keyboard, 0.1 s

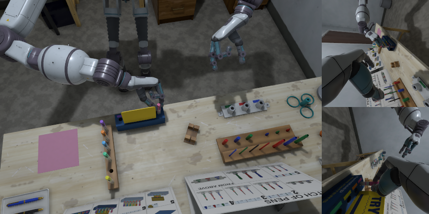R -7 864 432, 43 71 -56, 85 -10 52, 0, tips 21 44 153, 25 72 154, 9 56 78. L 260 714 538, 22 64 -73, 96 0 29, 61, tips 21 -2 153, 21 -114 154, 8 -54 93. Base. Camera 987, 1 90 44, 100 -1 0

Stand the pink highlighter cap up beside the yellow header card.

-
